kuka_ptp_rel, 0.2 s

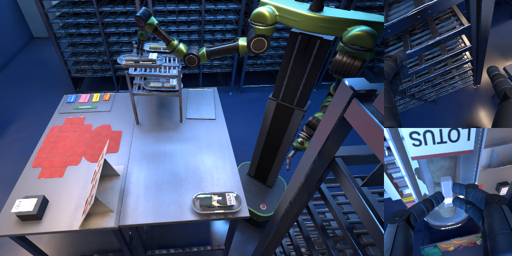R joints 63 65 69 -32 -112 -112, 370 -851 616, 26 -11 -96, 79 60 14, 9, tips 0 -14 144, 12 13 145, -12 13 146. L joints -6 -43 140 11 -45 81, 381 246 324, 73 46 -51, 32 -88 -34, 116, tips 0 68 146, 12 -66 147, -12 -66 147. Torso joints 833. Base. Camera 1288 217 1289, -58 -42 -69, -59 81 0

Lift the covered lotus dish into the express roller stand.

R: PTP_REL {A1 4.29, A2 -0.39, A3 1.96, A4 2.24, A5 0.44, A6 -4.24}
R: GRIP(0.0)
L: GRIP(116.4)
